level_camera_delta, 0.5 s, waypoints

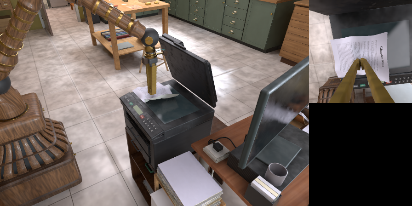R -35 696 1086, 0 100 0, 50 0 -87, 0. Camera 1585, -2 59 81, 100 3 0

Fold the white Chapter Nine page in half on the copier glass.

R499517500
